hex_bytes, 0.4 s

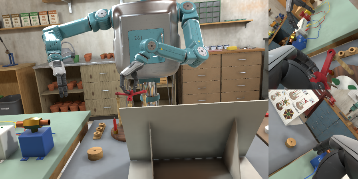R -332 226 961, 0 100 0, 32 0 -95, 96, tips 15 -12 123, 21 106 124, 4 106 125. L -41 258 1008, -1 100 -1, 90 1 43, 21, tips 15 -26 124, 21 -63 126, 4 -61 125. Base. Camera 469, -2 25 97, 100 8 0

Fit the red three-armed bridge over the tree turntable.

80080080080080080000080080080080080080080080080080D80A8C1800800800F05800800800800800800800800800800800800
